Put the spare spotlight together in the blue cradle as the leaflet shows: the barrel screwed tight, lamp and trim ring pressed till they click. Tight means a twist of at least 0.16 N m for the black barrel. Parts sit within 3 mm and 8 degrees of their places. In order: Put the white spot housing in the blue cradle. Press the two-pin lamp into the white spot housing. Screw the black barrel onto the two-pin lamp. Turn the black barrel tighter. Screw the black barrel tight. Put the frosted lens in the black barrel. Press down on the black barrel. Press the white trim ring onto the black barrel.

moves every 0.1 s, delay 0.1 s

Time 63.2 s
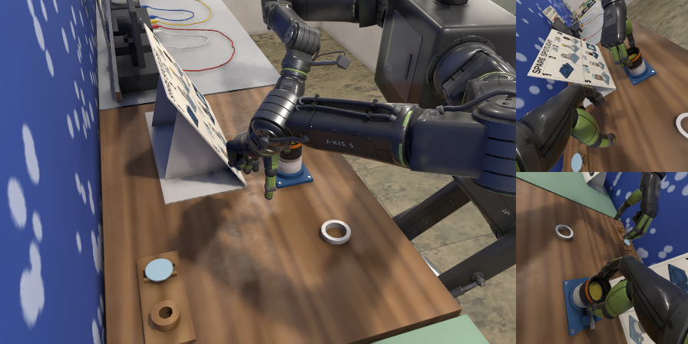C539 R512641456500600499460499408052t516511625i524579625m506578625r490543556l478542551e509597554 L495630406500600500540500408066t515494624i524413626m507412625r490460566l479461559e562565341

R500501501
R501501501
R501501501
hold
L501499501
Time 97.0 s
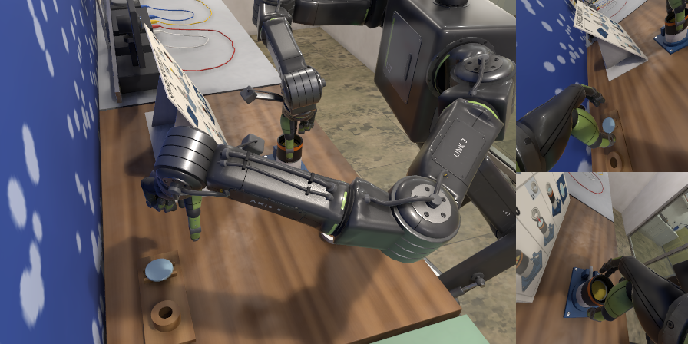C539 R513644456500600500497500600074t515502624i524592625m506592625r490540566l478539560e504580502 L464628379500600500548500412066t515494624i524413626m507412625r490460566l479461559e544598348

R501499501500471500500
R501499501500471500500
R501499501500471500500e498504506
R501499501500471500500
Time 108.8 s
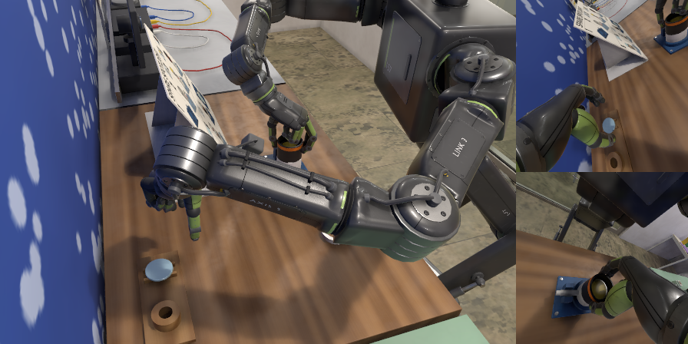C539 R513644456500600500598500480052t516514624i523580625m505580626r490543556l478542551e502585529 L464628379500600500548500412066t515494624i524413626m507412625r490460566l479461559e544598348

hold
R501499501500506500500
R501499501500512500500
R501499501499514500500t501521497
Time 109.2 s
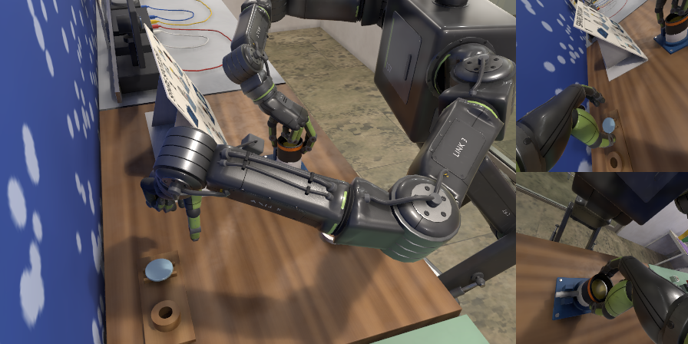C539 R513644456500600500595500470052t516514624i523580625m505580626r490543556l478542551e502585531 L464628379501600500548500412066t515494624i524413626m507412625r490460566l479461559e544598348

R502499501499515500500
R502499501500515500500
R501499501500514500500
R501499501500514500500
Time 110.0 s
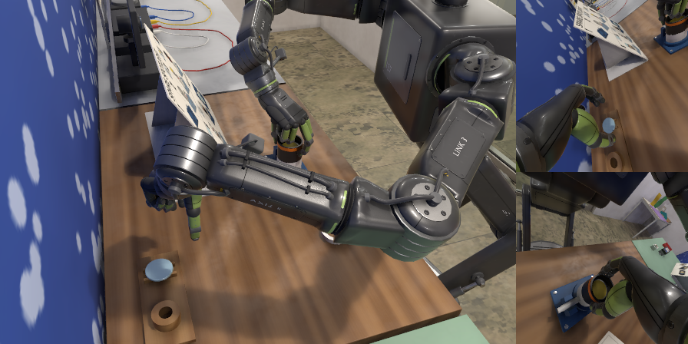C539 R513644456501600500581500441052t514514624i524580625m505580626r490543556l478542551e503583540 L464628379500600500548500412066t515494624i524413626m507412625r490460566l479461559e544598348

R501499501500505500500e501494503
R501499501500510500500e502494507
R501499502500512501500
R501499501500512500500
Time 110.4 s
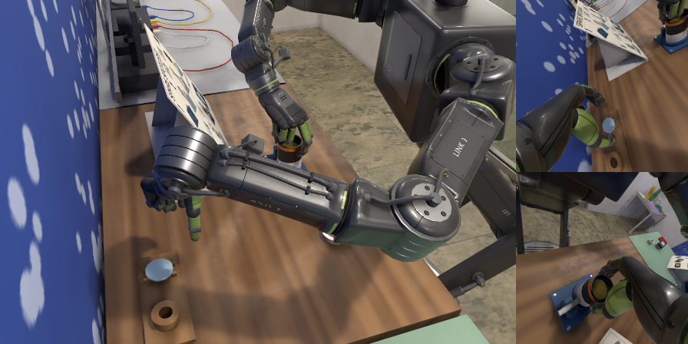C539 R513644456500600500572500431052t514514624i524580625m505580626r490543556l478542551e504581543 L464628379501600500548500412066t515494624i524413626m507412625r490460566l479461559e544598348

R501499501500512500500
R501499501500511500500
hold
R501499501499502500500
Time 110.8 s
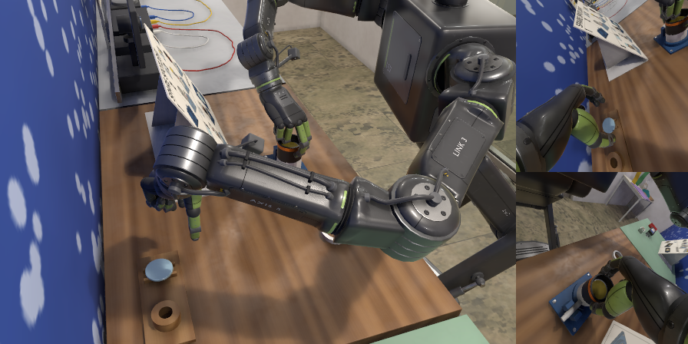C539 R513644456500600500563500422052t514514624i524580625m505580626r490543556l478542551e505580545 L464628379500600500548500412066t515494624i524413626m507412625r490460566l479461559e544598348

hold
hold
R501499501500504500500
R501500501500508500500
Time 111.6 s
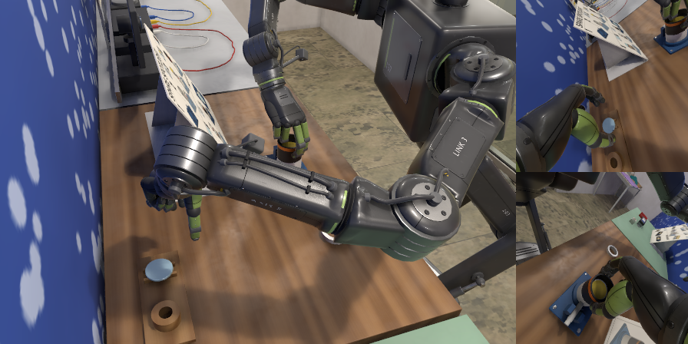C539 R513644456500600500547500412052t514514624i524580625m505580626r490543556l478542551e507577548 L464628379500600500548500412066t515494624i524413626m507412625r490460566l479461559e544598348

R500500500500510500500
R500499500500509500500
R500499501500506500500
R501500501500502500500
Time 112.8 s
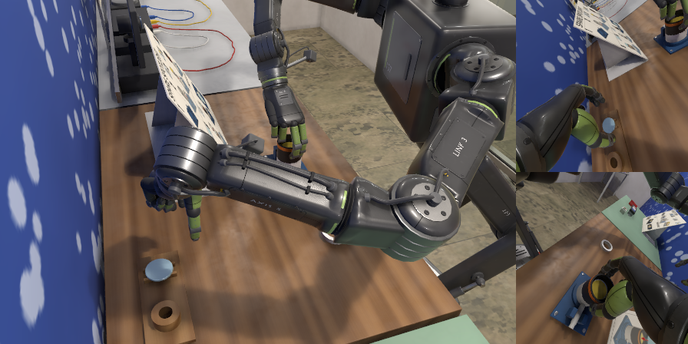C539 R512645456500600500537500407062t515508624i524585625m505585626r490542556l478542551e507574549 L464628379500600500548500412066t515494624i524413626m507412625r490460566l479461559e544598348

Rt500493500i500506500m501507500r500498506l500499504
Rr500499504l501499506
R500498501500496500500t501501500m501500500r500500503l501499505
R501498501500489500500r500500502l501499504
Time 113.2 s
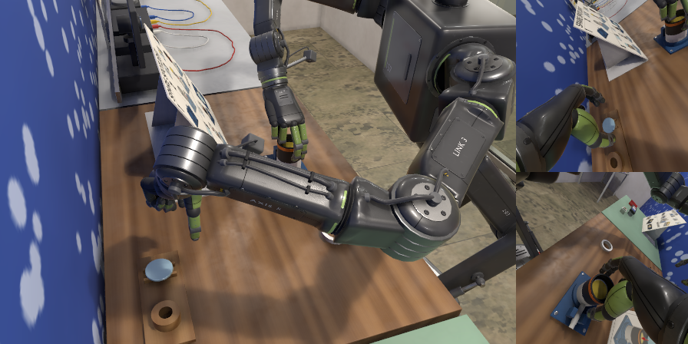C539 R512644456500600500541500409075t515502624i524591625m506592626r490540562l479539558e507575549 L464628379500600500548500412066t515494624i524413626m507412625r490460566l479461559e544598348

R501498502500481500500t500501500r500500502
R501498501500475500500r500500502
R501499501500472500500r500500502l500500501
R501499501500471500500r500500502
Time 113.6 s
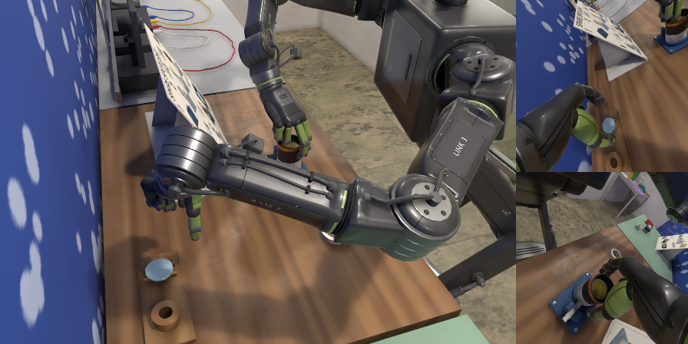C539 R512644457500600500572500431074t515502624i524591625m507592626r490540565l479539559e505581544 L464628379500600500548500412066t515494624i524413626m507412625r490460566l479461559e544598348

R501499501500470500500r500500502
R501499501500471500500
R501500501500471500500
R501499501500471501500
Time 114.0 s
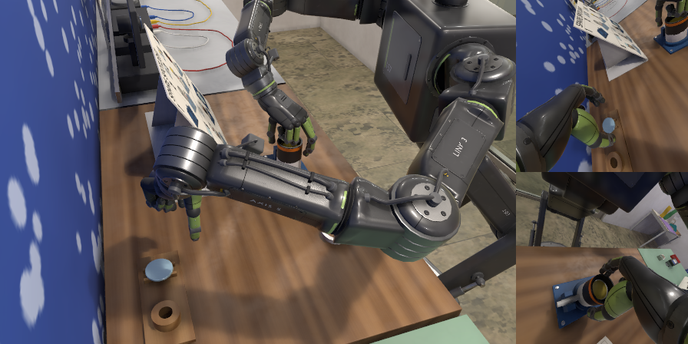C539 R512644456501600500593499463074t515502624i524591625m507592626r490540566l479539560e502584534 L464628379500600500548500412066t515494624i524413626m507412625r490460566l479461559e544598348

R501499501500471501500
R501500501500471500500
R501500501500471500500
R500499501500471500500
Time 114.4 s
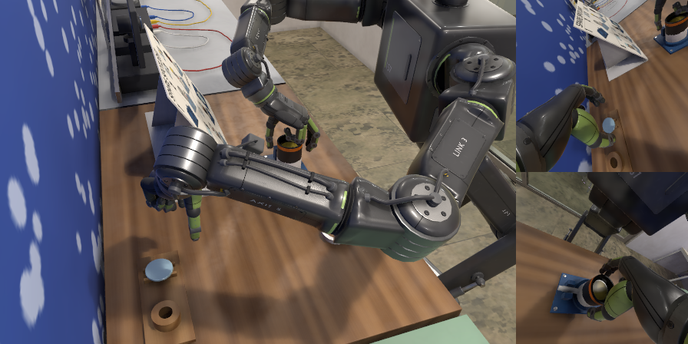C539 R512644457501600500599500512074t515502624i524591625m507592626r490540566l479539560e501585523 L464628379500600500548500412066t515494624i524413626m507412625r490460566l479461559e544598348

R500499501500471501500
R501499500500471501500
R501499501500471501500
R502499501500471500500
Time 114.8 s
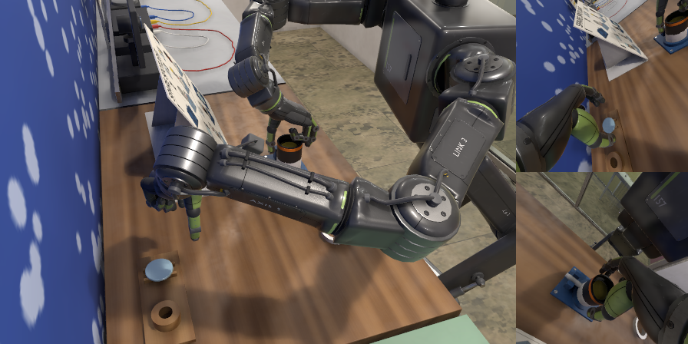C539 R512644456500600499584500554074t515502624i524591625m507592626r490540566l479539560e502584513 L464628379500600500548500412066t515494624i524413626m507412625r490460566l479461559e544598348

R502499501501472500500
R501499501501472501500
R500499501500471501500
R501499500500471500500
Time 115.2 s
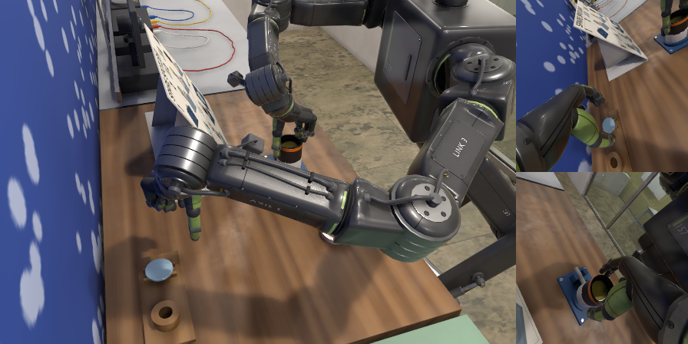C539 R512644456500600500558500581074t515502624i524591625m507592626r490540566l479539560e503583506 L464628379500600500548500412066t515494624i524413626m507412625r490460566l479461559e544598348

R501499500500471500500
R501500501500471500500
R502499501500471500500
R501499501500471501500
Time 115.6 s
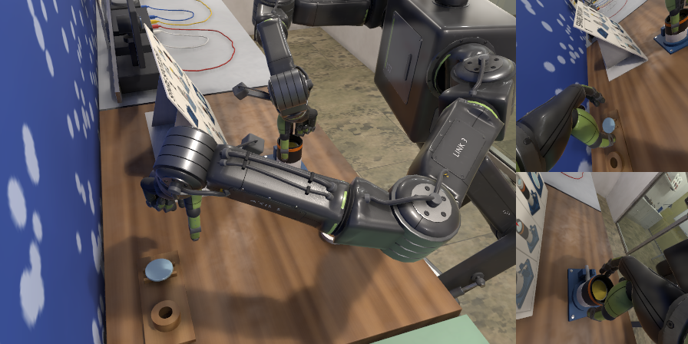C539 R513644456500600500512500599074t515502624i524591625m507592626r490540566l479539560e504581502 L464628379500600500548500412066t515494624i524413626m507412625r490460566l479461559e544598348

R501499502500471501500
R501499502500471500500
R501499501500471500500e500501500
R501499501500472500500
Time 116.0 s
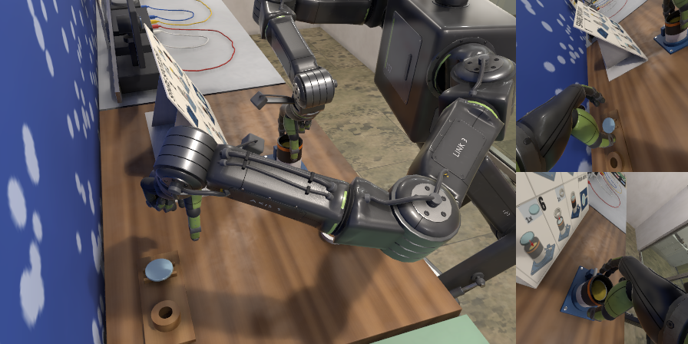C539 R513644456500600500469500595074t515502624i524591625m507592626r490540566l479539560e504579502 L464628379500600500548500412066t515494624i524413626m507412625r490460566l479461559e544598348

R501499501500472500500
R501499501500471500500
R501499501500471500500e498498508
R501499501499471500500e497508511
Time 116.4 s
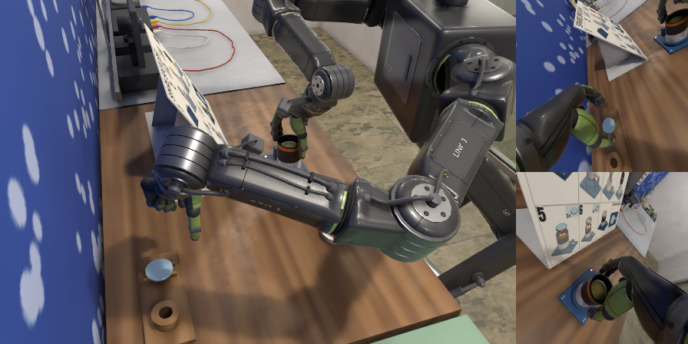C539 R513644456500600500435500576074t515502624i524591625m507592626r490540566l479539560e504577504 L464628379500600500548500412066t515494624i524413626m507412625r490460566l479461559e544598348

R501499501499474500500
R500500502500480501500
R500499502500487501500e500489506
hold
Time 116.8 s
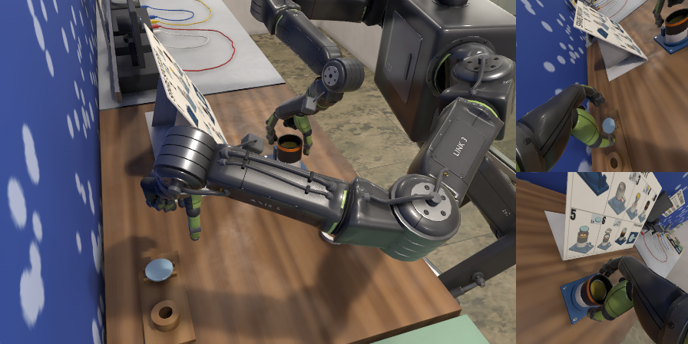C539 R512644457500600500415500553074t515502624i524591625m507592626r490540566l479539560e503577509 L464628379501600500548500412066t515494624i524413626m507412625r490460566l479461559e544598348

R501499501500499500500
hold
Rt500512500i500488500m500488500
hold
Rt500511500i500489500m500488500
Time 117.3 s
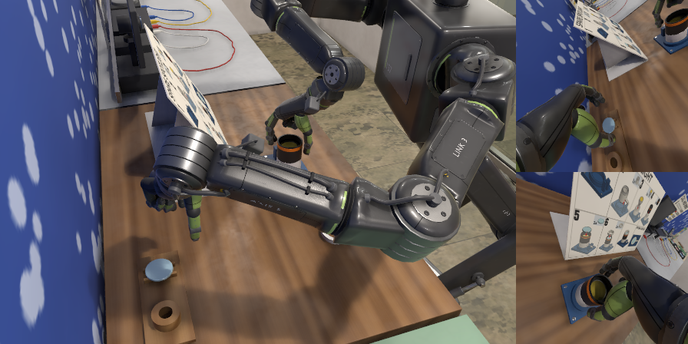C539 R512644457500600500414500552063t515508625i524585626m507586626r490540566l479539560e503576509 L464628379500600500548500412066t515494624i524413626m507412625r490460566l479461559e544598348

Rt500497500i500495500
Rt500501500i500499500m500498499
Rt501510499i499496499m500496498r500500498l500500498
Rt501519498i499492499m500492498r500500497l501500497
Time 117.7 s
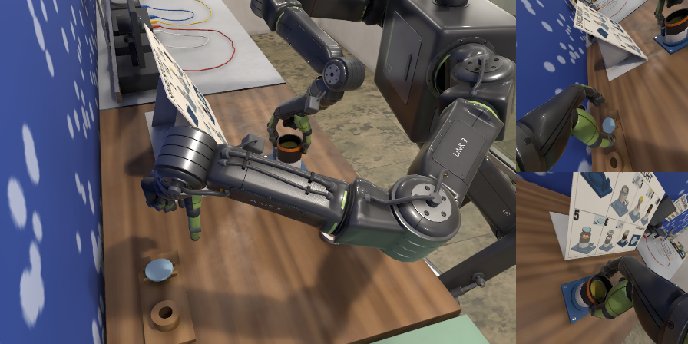C539 R512644457500600500415500552054t515510625i524579625m506578625r490540566l479539559e503576509 L464628379500600500548500412066t515494624i524413626m507412625r490460566l479461559e544598348

Rt501521498i499490499m500491498
Rt501521497i499488499m499489498r500500497l501501497
Rr500500497
Rl500500498
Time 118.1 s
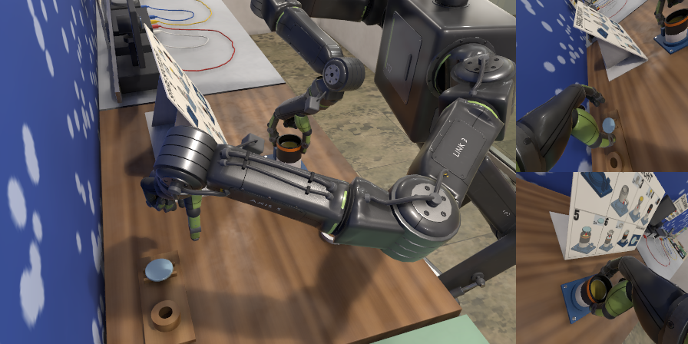C539 R512644457500600500415500552051t515512624i524578625m506577625r490540562l479540556e503576509 L464628379500600500548500412066t515494624i524413626m507412625r490460566l479461559e544598348

Rt502521497r500500497l500500498
hold
R501499500500504500500r500501497l500501498e499505499
R501499500500510500500e499512496
R501499500499515500500
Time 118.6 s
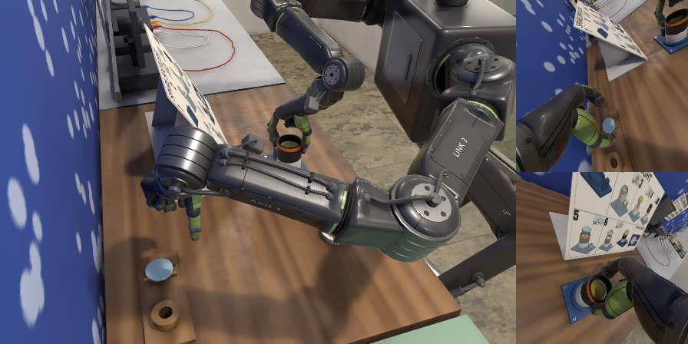C539 R512644457500600500418500558051t514512624i524578626m506577625r490541558l479541553e503578508 L464628379500600500548500412066t515494624i524413626m507412625r490460566l479461559e544598348

R501499500499516500500r500501498l500501498
R501499501500517500500
R501499501500517500500
R501499501500516500500t502521497r499502499
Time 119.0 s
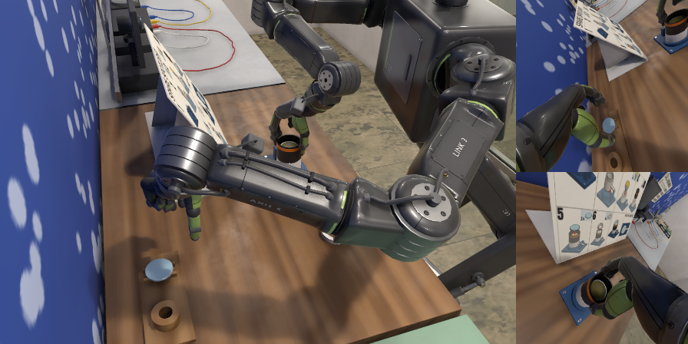C539 R513644456500600500435500576051t514512624i524578626m506577625r490541556l478541551e503581505 L464628379500600500548500412066t515494624i524413626m507412625r490460566l479461559e544598348

R501499501500516500500e501498495
R501499501500517500500
R501499501500517500500e502498493
R501499501500516500500
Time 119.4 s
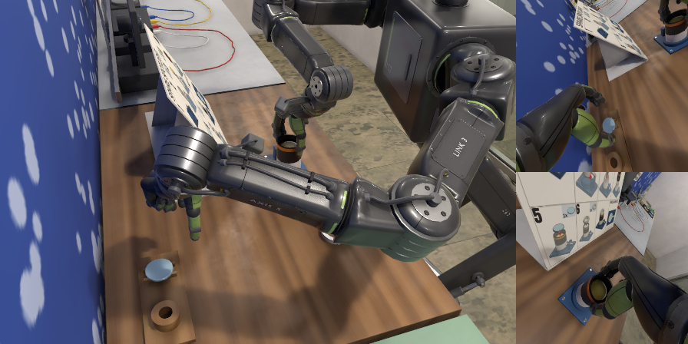C539 R513644456500600500456500590051t514512624i524578626m506577625r490543556l478542551e504581503 L464628379500600500548500412066t515494624i524413626m507412625r490460566l479461559e544598348

R500498501500516500500
R500499501499516500500e501500496
R501499501499516500500
R501499501500513500500
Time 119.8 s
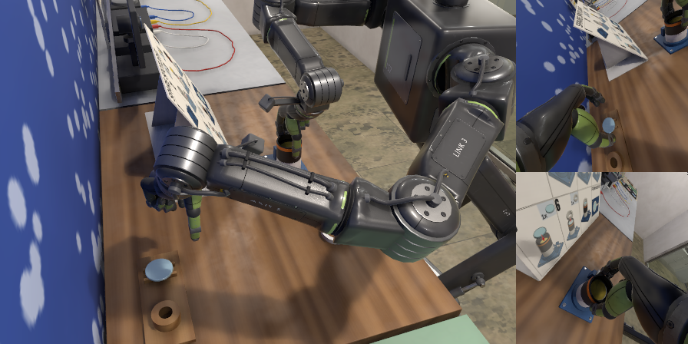C539 R512644456500600500476500597051t514512624i524578626m506577625r490543556l478542551e504581502 L464628379500600500548500412066t515494624i524413626m507412625r490460566l479461559e544597348

hold
hold
hold
R501499501500507500500
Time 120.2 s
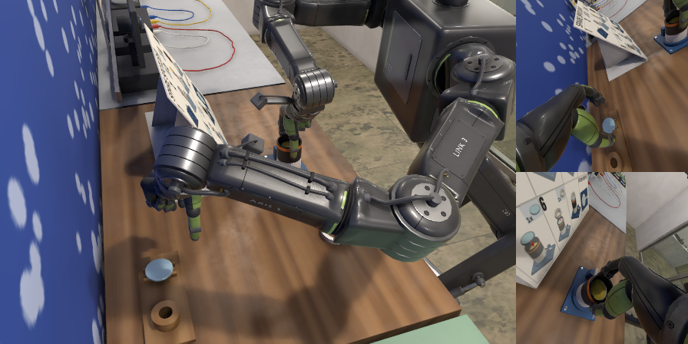C539 R513644456500600500484500599051t514512624i524578626m506577625r490543556l478542551e504582502 L464628379500600500548500412066t515494624i524413626m507412625r490460566l479461559e544598348

R501499501500514500500
R501499501500516500500
R501499501499516500500
R500499501499516500500
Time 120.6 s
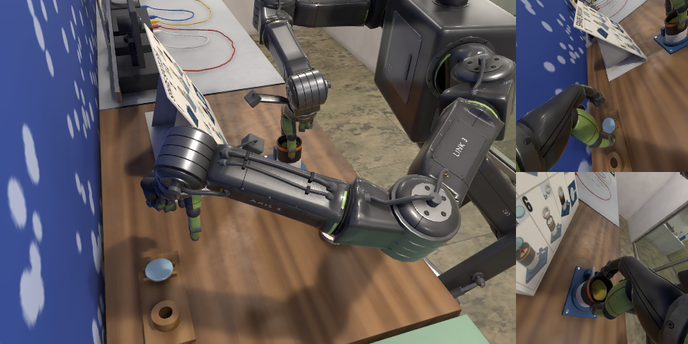C539 R513644456500600500506500600051t514512624i524578626m506577625r490543556l478542551e504583502 L464628379500600500548500412066t515494624i524413626m507412625r490460566l479461559e544598348

R500499501500517500500
R501499501500517500500
R501500501500516500500
R501500501500516500500
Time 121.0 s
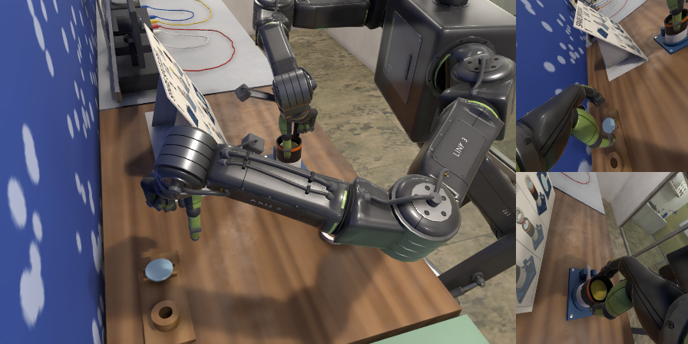C539 R513644456500600500531500595051t514512624i524578626m506577625r490543556l478542551e504585503 L464628379500600500548500412066t515494624i524413626m507412625r490460566l479461559e544598348

R501500501500515500500
R501500501499509500500
hold
hold
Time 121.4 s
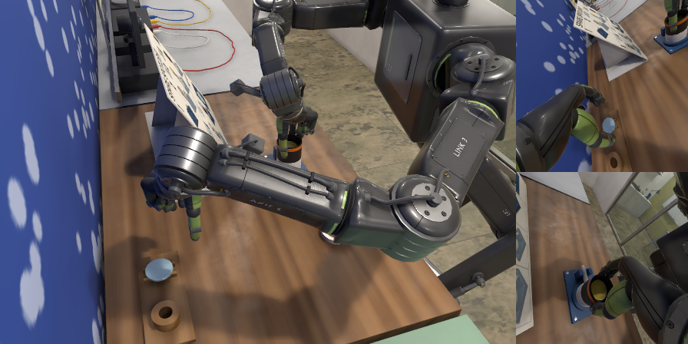C539 R513645456500600500544500590051t514512624i524578626m506577625r490543556l478542551e503586505 L464628379500600500548500412066t515494624i524413626m507412625r490460566l479461559e544598348

R501500501500506500500
R501500501500512500500
R500499502500514501500
R500499502500514501500
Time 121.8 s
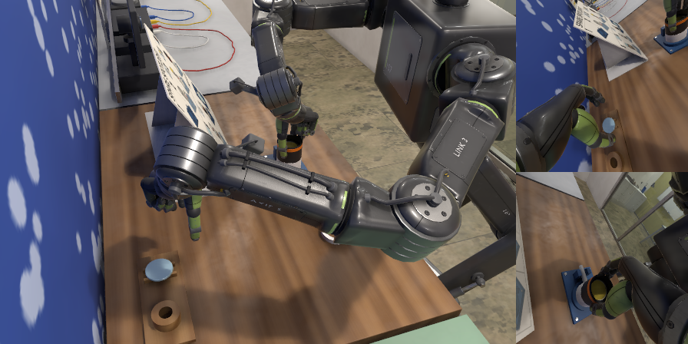C539 R513645456500600500554500584051t514512624i524578626m506577625r490543556l478542551e503586506 L464628379500600500548500412066t515494624i524413626m507412625r490460566l479461559e544598348

R501500501500514500500
R501500501500514500500
R500500501499514500500
R500500501499514500500e499494506 Le500500500
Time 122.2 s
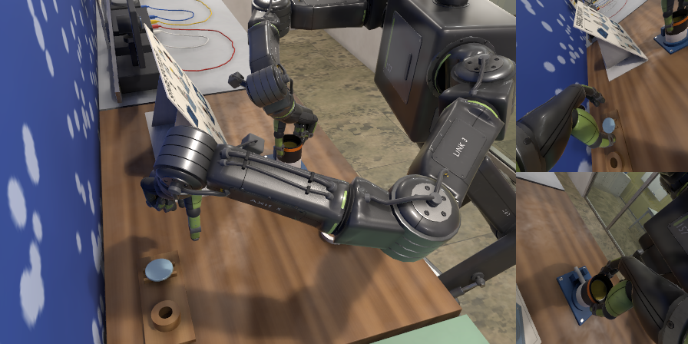C539 R513645456500600500570500571051t513512624i524578626m506577625r490543556l478542551e502587509 L464628379500600500548500412066t515494624i524413626m507412625r490460566l479461559e544598348

R500500501500513500500e500487504
R500499501500513500500
Rt504521497m501490498
R500500502499503500500
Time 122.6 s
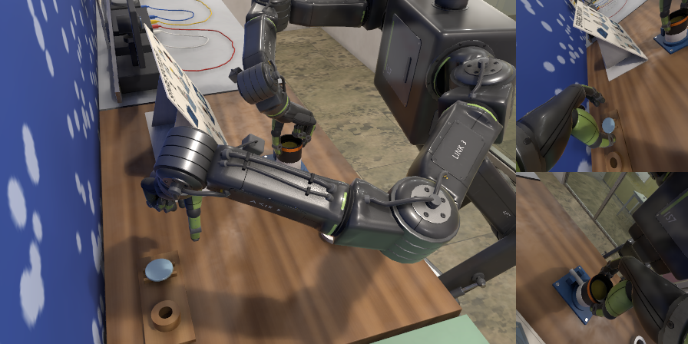C539 R513644456500600500583500556051t513512624i524578626m506577625r490543556l478542551e502584511 L464628379500600500548500412066t515494624i524413626m507412625r490460566l479461559e543598348

hold
hold
R500500501500506500500
R500500501500512500500
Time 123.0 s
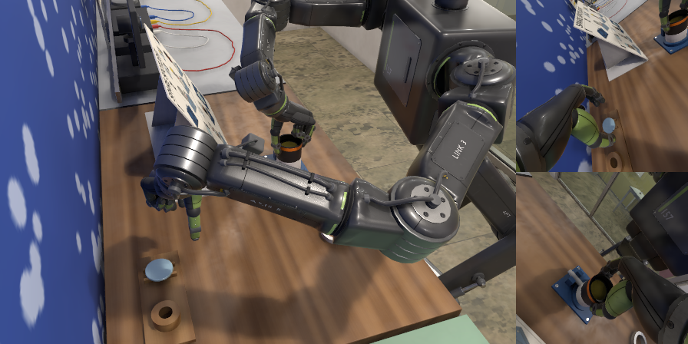C539 R513645456501600500585499552051t514512624i524578626m507578625r490543556l478542551e502584512 L464628379500600500548500412066t515494624i524413626m507412625r490460566l479461559e543598348

R500500501500514501500
R500500502500514501500
R500500502500514500500
R500500501500515500500
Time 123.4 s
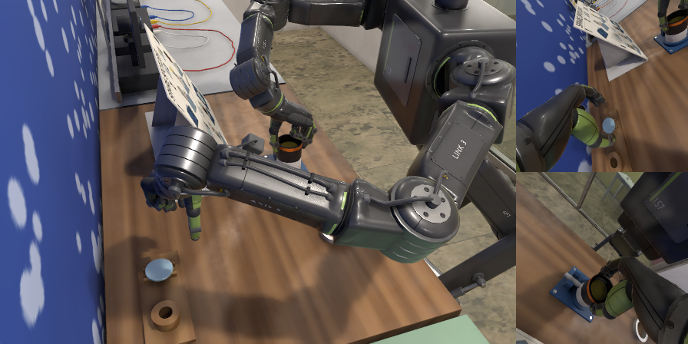C539 R513645456501600500594499534051t513512624i524578626m507578625r490543556l478542551e502585516 L464628379500600500548500412066t515494624i524413626m507412625r490460566l479461559e543598348

R500500501500515501500t506521497i498488498
R500500502500514501500
R500500502500509500500
hold
